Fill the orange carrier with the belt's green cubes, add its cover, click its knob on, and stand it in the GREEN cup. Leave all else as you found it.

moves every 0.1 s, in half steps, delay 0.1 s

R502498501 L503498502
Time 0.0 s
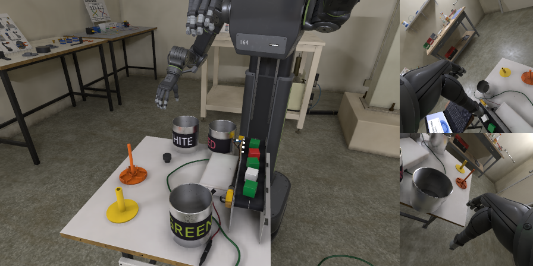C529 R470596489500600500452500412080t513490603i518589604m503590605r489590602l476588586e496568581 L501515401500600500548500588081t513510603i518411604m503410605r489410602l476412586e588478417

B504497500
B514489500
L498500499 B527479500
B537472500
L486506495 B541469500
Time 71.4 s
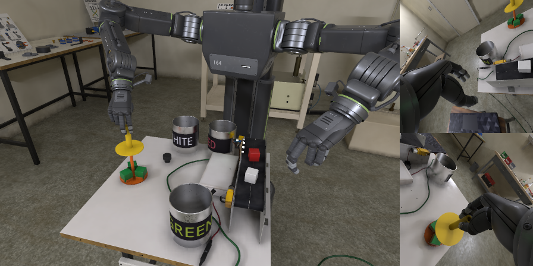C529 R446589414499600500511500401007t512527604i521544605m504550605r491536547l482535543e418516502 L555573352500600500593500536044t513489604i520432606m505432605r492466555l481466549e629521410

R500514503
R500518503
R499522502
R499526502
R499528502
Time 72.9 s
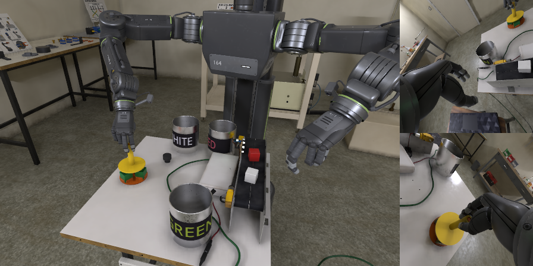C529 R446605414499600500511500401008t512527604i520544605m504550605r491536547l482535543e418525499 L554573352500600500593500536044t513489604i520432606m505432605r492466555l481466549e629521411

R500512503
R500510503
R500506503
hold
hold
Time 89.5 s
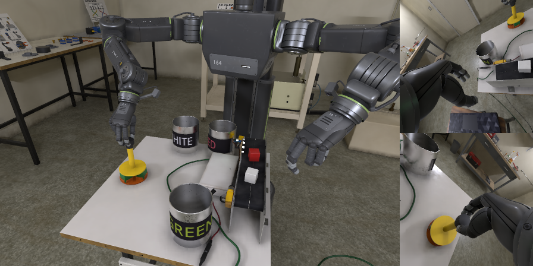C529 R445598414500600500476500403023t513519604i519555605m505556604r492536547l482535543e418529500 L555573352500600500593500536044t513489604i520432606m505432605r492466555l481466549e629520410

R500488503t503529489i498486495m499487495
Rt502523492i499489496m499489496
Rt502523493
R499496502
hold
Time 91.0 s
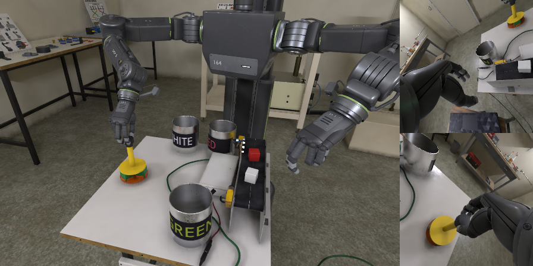C529 R445596414500600500476500403024t513519604i521555605m504556605r492536547l482535543e418528501 L555573352500600500593500536044t513489604i520432606m505432605r492466555l481466549e629520411

Rt503529490i497485495
R500490503t503530489m500485494
R500480503
R500472503t503531488i498484494m500485493
R500470503
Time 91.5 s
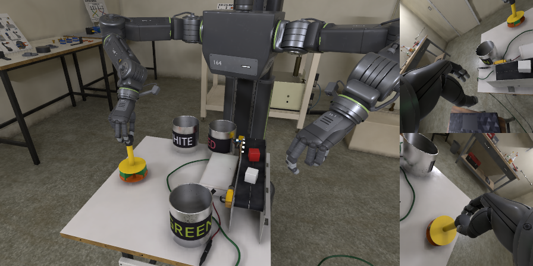C529 R445595414500600500476500403024t513519604i519555605m504556605r492536547l482535543e418527501 L555573352500600500593500536044t513489604i520432606m505432605r492466555l481466549e629520411

R505464496500498500500t503532488i498483494m500484493
R510458487500494500500
R513454482500492500500
R514454481500492500500
R516454479500492500500
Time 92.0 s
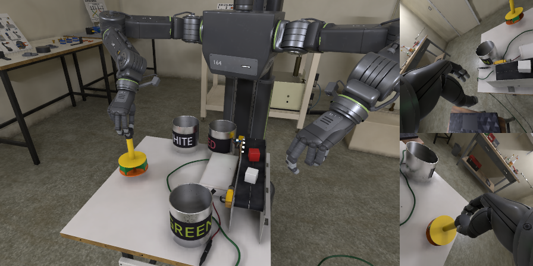C529 R447587412500600500479500402023t513519604i520555605m505556605r492536547l482535543e418524501 L555573352500600500593500536044t513489604i520432606m505432605r492466555l481466549e629520411

R517454480500492500500
R519452479500492500500e509472482
R517450480500492500500
R517450480498492499500
R519452479498492499500
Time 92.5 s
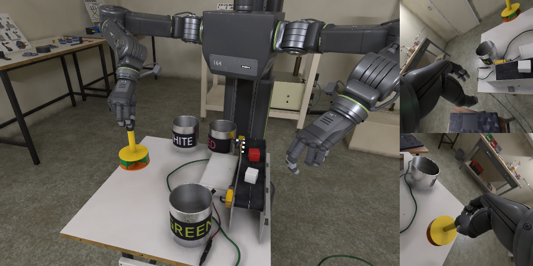C529 R450578407500600501485501401023t513519604i520555605m505556605r492536547l482535543e419519497 L555573352500600500593500536044t513489604i520432606m505432605r492466555l481466549e629520411

R525460474500490500500
R533468467500488500500
R542472461500484500500
R546474459500484500500
R547474458497484500500e526486452
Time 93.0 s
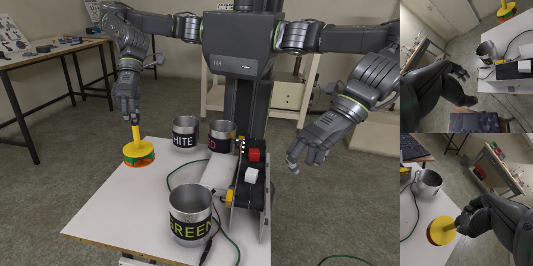C529 R457570401500600501494501400023t513519604i520555605m505556605r492536547l482535543e422516491 L555573352500600500593500536044t513489604i520432606m505432605r492466555l481466549e629520411

R544474458497484500500
R543474460497484500500
R543474460500484500500
R543474460500486500500
R543476460500486500500
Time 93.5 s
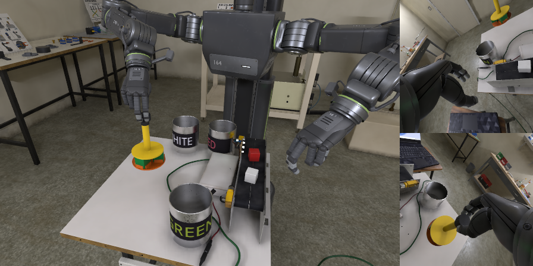C529 R466565391500600501505501400023t513519604i520555605m505556605r492536547l482535543e428514482 L555573352500600500593500536044t513489604i520432606m505432605r492466555l481466549e629520411

R544482458498486499500
R547490455498484499500
R549496452497484500500
R550498450497484500500e547506448
R549498449497484500500
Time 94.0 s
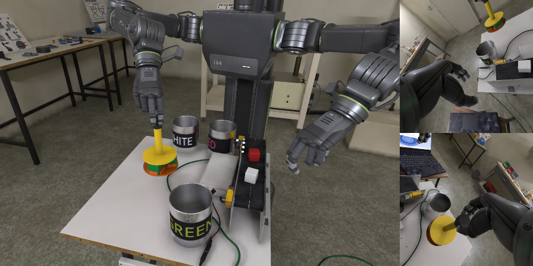C529 R476563381500600501516501401023t513519604i520555605m505556605r492536547l482535543e435514472 L555573352500600500593500536044t513489604i520432606m505432605r492466555l481466549e629520411

R549498449498486499500
R547498451500486500500
R549498452500486500500
R549498452499484502500
R549498452497484500500
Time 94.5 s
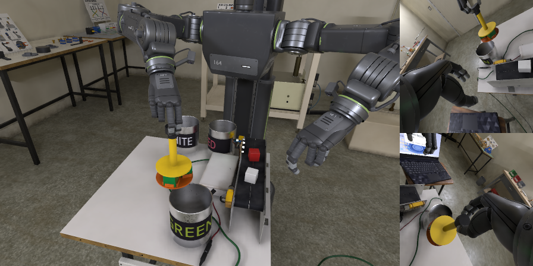C529 R486563370500600501527501404023t513519604i520555605m505556605r492536547l482535543e447516461 L555573352500600500593500536044t513489604i520432606m505432605r492466555l481466549e629520411

R541500459497488500500
R534502465498490499500
R527504471
R524504475498494499500
R518510483
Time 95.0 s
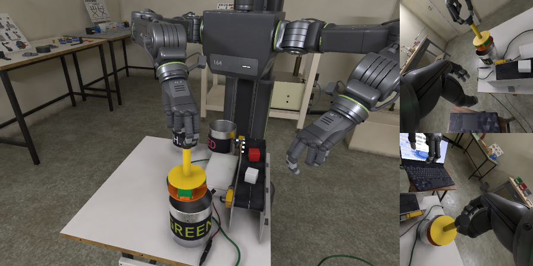C529 R494564361500600501535501406023t513519604i520555605m505556605r492536547l482535543e459520453 L555573352500600500593500536044t513489604i520432606m505432605r492466555l481466549e629520411

R508516493
R503514500
R499506504499500502500
R499500504
hold
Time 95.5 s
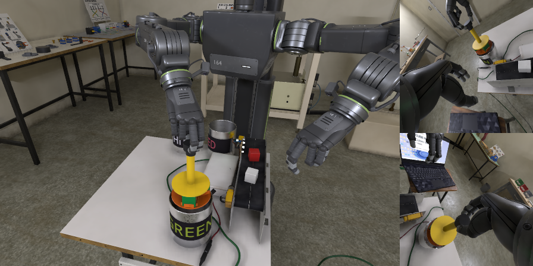C529 R496566359500600500536500407023t513519604i520555605m505556605r492536547l482535543e463523451 L555573352500600500593500536044t513489604i520432606m505432605r492466555l481466549e629520411

hold
hold
hold
R499496504
hold
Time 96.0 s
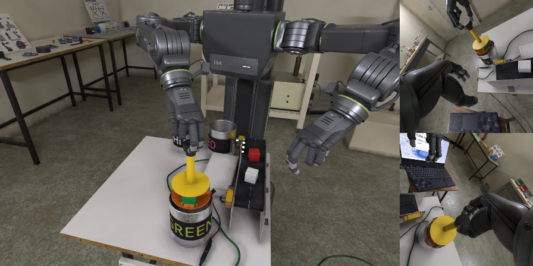C529 R496566359500600500536500407023t513519604i520555605m505556605r492536547l482535543e463523451 L555573352500600500593500536044t513489604i520432606m505432605r492466555l481466549e629520411

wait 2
R501500506
R501502508
R500506507
R499510504
R499512504
